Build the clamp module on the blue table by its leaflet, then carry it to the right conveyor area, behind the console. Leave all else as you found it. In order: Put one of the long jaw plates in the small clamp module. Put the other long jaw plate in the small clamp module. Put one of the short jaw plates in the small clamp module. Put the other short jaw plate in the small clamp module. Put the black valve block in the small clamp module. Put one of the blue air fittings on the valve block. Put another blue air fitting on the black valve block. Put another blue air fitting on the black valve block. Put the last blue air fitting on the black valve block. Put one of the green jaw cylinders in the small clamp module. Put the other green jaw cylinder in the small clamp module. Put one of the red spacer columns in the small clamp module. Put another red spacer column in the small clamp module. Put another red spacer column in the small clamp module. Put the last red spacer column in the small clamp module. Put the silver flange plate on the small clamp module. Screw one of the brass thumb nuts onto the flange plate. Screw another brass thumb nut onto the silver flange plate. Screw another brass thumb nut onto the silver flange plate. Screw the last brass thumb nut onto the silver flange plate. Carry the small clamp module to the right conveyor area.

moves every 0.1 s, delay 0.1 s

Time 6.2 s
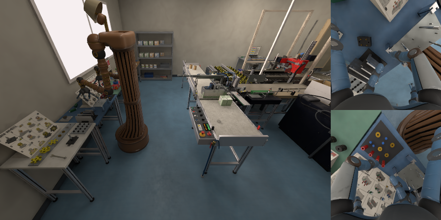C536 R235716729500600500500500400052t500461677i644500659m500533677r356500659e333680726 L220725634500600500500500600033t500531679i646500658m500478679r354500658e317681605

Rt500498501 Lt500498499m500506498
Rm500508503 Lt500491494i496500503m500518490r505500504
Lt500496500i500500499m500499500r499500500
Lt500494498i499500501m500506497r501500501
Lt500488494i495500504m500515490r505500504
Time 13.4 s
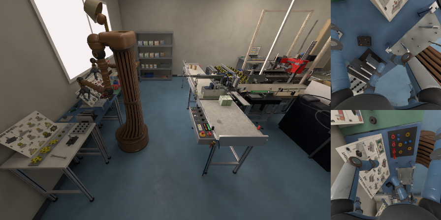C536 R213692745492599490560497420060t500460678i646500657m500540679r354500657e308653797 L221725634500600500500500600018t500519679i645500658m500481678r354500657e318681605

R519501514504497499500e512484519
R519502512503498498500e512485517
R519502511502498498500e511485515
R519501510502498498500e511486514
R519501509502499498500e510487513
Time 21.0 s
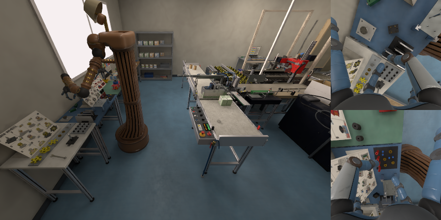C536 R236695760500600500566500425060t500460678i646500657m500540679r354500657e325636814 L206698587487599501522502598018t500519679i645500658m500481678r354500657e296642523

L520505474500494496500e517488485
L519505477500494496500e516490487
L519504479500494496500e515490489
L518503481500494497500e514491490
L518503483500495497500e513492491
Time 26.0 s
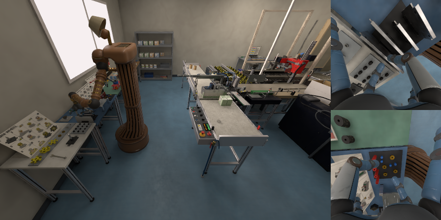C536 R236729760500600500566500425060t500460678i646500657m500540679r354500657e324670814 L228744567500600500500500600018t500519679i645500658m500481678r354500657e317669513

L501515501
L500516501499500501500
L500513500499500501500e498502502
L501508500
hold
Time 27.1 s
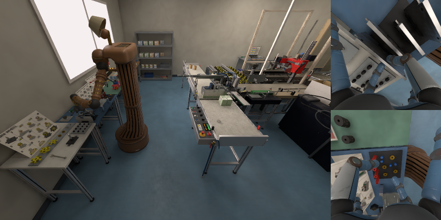C536 R236729760500600500566500425060t500460678i646500657m500540679r354500657e325670814 L228752568500600498500502600011t500515679i645500658m500484679r354500657e317671514

Lt500495500m500505500
Lm500503500
Lt500490494i497500502m500515491r502500502
Lt500481486i493500506m500529479r505500505
L501495500t500474480i492500506m500539468r509500508
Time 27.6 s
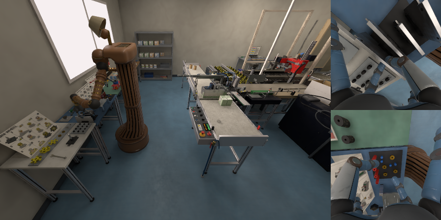C536 R236729760500600500566500425060t500460678i646500657m500540679r354500657e325670814 L228752568500600498500502600004t500511679i643500659m500487679r355500658e317671514

L501484500i492500506m500537470r509500507
L501472500i492500506m500537470r508500506
L501461500i492500505r508500506e494488492
L501452503500502500500i492500505r508500505e489485490
L501446509500504499500i492500505r508500505e483484490
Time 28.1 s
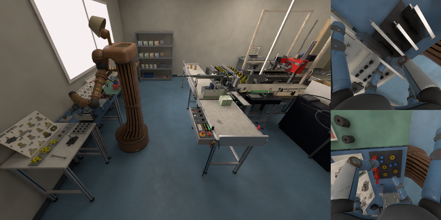C536 R236729760500600500566500425060t500460678i646500657m500540679r354500657e325670814 L228738568499600498501502600002t500510678i631500669m500488678r367500668e315666511

L500452523500510499500i492500505e472486494
L498466542500519499500i491500505r506500503e457490500
L497480556500526499500i492500504e446495507
L498491562500528499500i494500503r505500503e442498513
L498498563501528499500i496500502r505500503e442500519
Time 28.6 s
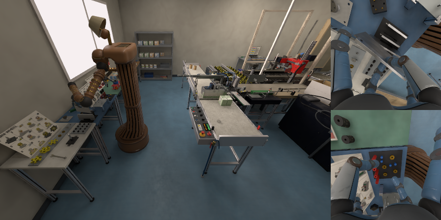C536 R236729760500600500566500425060t500460678i646500657m500540679r354500657e324670814 L227719588500600498533502594002t500510678i619500676m500488678r377500674e292661512

L498502562501529499500e443501525
L498503562501529500500r502500501e444501530
L499503562501528500500e445501534
L499503562502528500500e447500538
L498504562502529500500e449499541
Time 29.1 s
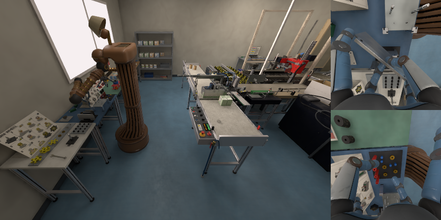C536 R236729760500600500566500425060t500460678i646500657m500540679r354500657e325670814 L226721623500600498578501562002t500510678i616500677m500488678r381500676e260661530

L498504560501528500500e452498545
L498504560501528500500e456496548
L498505556502526500500e463495546
L498507548502522500500e471496541
L499510534502516500500e482499529
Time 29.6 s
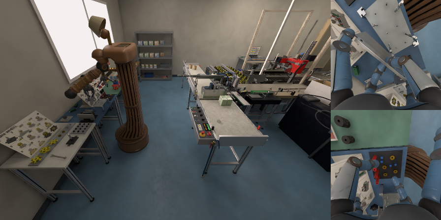C536 R236729760500600500566500425060t500460678i646500657m500540679r354500657e325670814 L224724656501600499599499514002t500510678i616500677m500488678r381500676e236659556

L500514516502509501500
L500513504
hold
hold
hold
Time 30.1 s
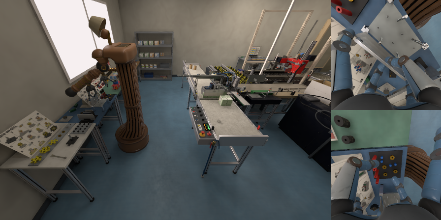C536 R236729760500600500566500425060t500460678i646500657m500540679r354500657e325670814 L224730664500600500600500502002t500510678i616500677m500488678r381500676e235660560

L501499499500500500500
hold
hold
hold
hold
hold
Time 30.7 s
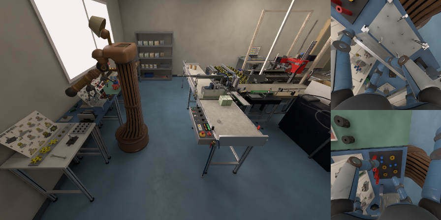C536 R236729760500600500566500425060t500460678i646500657m500540679r354500657e325670814 L224730664500600500600500502002t500510678i616500677m500488678r381500676e235660560

hold
L501501500
L501503500
L501503499500500501500
L501503499
L501503499
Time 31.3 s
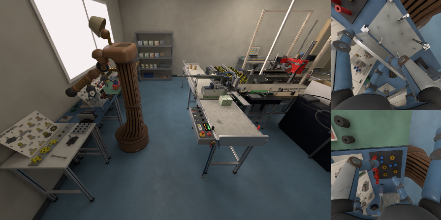C536 R236729760500600500566500425060t500460678i646500657m500540679r354500657e325670814 L223732664500600500600500502002t500510678i616500677m500488678r381500676e236661560

L501503499
L501503499
L501503499
hold
Lt500475482m500538469
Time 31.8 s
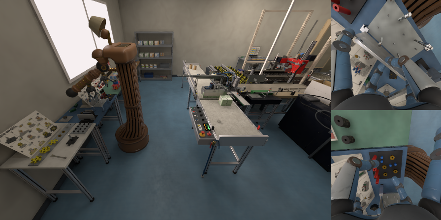C536 R236729760500600500566500425060t500460678i646500657m500540679r354500657e325670814 L223734664500600500600500502002t500510678i616500677m500488678r381500676e236662560

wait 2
L502502499
L501507499
L501511499
L501514499
L501519499e503505502
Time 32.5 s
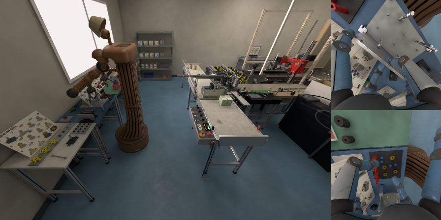C536 R236729760500600500566500425060t500460678i646500657m500540679r354500657e325670814 L223739664500600500600500502002t500510678i616500677m500488678r381500676e238664561

L501524499e503506502
L501524499e505507502
L502521498e505507502
L501514499
L501508499
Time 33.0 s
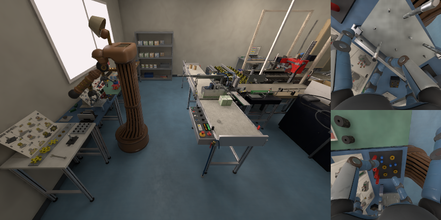C536 R236729760500600500566500425060t500460678i646500657m500540679r354500657e325670814 L223751664500600500600500502002t500510678i616500677m500488678r381500676e240668562

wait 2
Lt500481487m500530478
Lt500493496m500511494
L501498499t500501500m500499500
L501496499t500501500
L501487499t500501499m500499499
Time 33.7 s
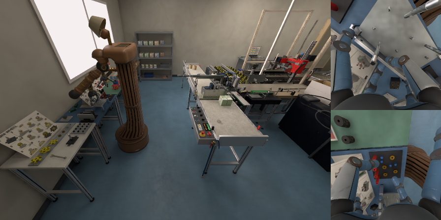C536 R236729760500600500566500425060t500460678i646500657m500540679r354500657e325670814 L224752664500600500600500502006t500512679i616500677m500486679r381500676e240668562

L501476499t500501499m500499499
L501465499t500505499i505500497m500495499r495500497e491487498
L501457496500501500500t500506501i517500491m500495501r485500491e488481496
L502456483500509500500t500505501i520500488m500496501r480500487
L502461467500517500500i519500488r484500489
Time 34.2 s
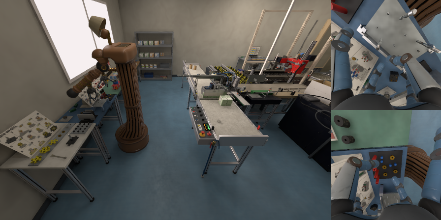C536 R236729760500600500566500425060t500460678i646500657m500540679r354500657e325670814 L224734663499600500600501499016t500517678i627500672m500482678r372500671e236659557

L503477452499525499500i514500490r487500490
L504493442499530499500i509500493r492500493e514465450
L505504438499532499500i504500496e520464448
L505508438499532499500i503500497r497500498e524465451
L504510439500532499500i503500497e527465455
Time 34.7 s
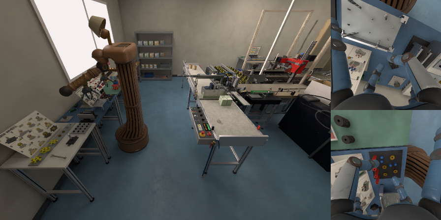C536 R236729760500600500566500425060t500460678i646500657m500540679r354500657e325670814 L225728634499600500586501449018t500519679i643500660m500481679r356500659e246641530

L504511440500532499500i503500497e529464458
L505511440499532499500i505500496e529464463
L505511440499532500500e528463468
L504512440500531500500i504500497e527463473
L504512442500530499500i501500499e525466478
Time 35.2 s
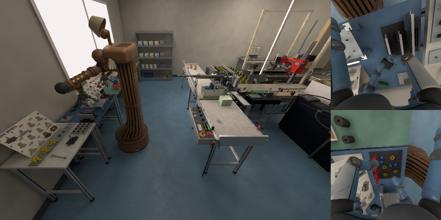C536 R236729760500600500566500425060t500460678i646500657m500540679r354500657e325670814 L227734601500600500539500408018t500519679i646500658m500481679r354500658e262620509

L504512450500527500500e519470485
L503513460500522500500e514480490
L502515475499513500500e506494496
L502516490499505500500i502500498
L501510498
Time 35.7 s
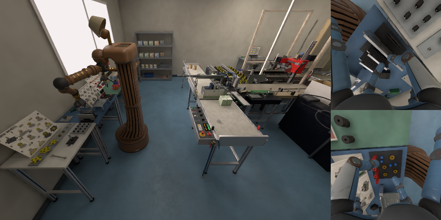C536 R236729760500600500566500425060t500460678i646500657m500540679r354500657e325669814 L228742579500600500500500400018t500519679i644500659m500481679r354500658e269612504

L501503501500500500500
Li503500497
hold
hold
hold
hold
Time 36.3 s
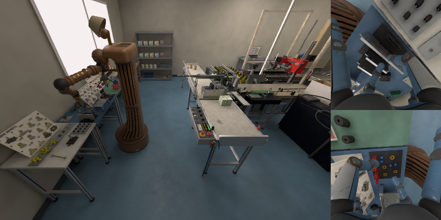C536 R236729760500600500566500425060t500460678i646500657m500540679r354500657e325670814 L228744579500600500500500400018t500519679i644500660m500481679r354500658e269613505

hold
L501507501
L501515502499500500500
L502516501
L502513501
L501507501
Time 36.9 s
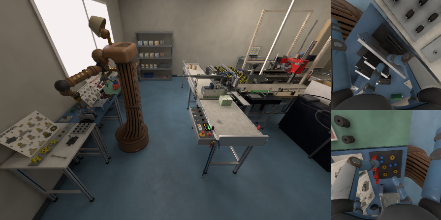C536 R236729760500600500566500425060t500460678i646500657m500540679r354500657e325670814 L229751580501600499500499400018t500519679i643500660m500481679r354500658e268619506

L501502500
hold
hold
Lt500497500i502500498m500502500
Lt500495500m500505500
Lt500495500
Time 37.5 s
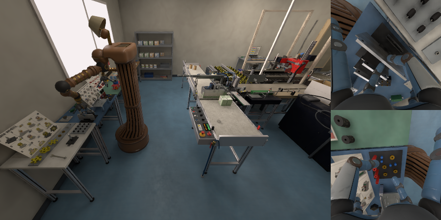C536 R236729760500600500566500425060t500460678i646500657m500540679r354500657e325670814 L228752580500600499500499400014t500516679i643500661m500483679r354500658e268619506

Lt500495500i503500497m500505500
Lt500495500m500505500
Lt500497500m500505500
Lt500495497m500508495
Lt500485490i501500499m500523484r504500503
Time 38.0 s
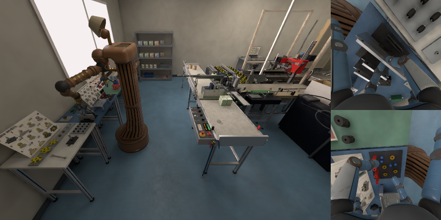C536 R236729760500600500566500425060t500460678i646500657m500540679r354500657e325670814 L228751580500600499500499400005t500512680i642500661m500487680r354500658e268619506

Lt500476482i497500502m500535472r507500506
Lt500474481i494500505m500537470r508500506
Li493500505m500537470r508500506
Li495500503r508500506
L501497501i496500503r508500505
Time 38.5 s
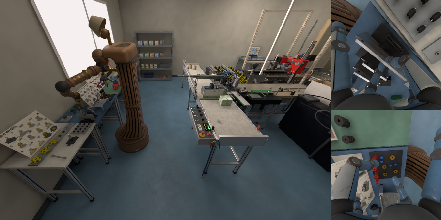C536 R236729760500600500566500425060t500460678i646500657m500540679r354500657e325670814 L228752580500600499500499400002t500510678i632500669m500489678r365500666e268619506

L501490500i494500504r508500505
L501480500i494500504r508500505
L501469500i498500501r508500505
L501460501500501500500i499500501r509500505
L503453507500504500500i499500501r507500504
